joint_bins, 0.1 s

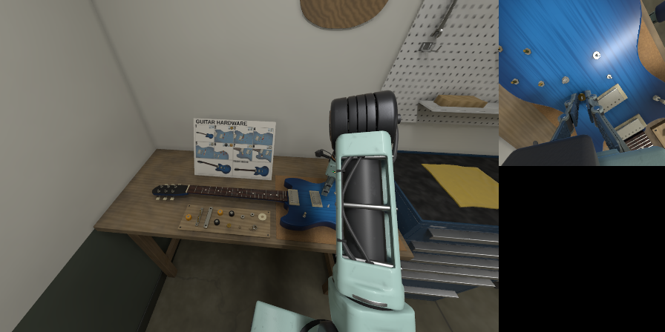R joints -12 47 -25 86 24 53 83, 594 -43 72, 0 0 -100, -97 23 0, 16. Torso joints 424. Base. Head 15 42. Camera 1 156 687, 72 19 -67, 26 -97 0

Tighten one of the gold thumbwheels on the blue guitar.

123 130 121 128 134 129 155 1 128 128 128 128 128 128
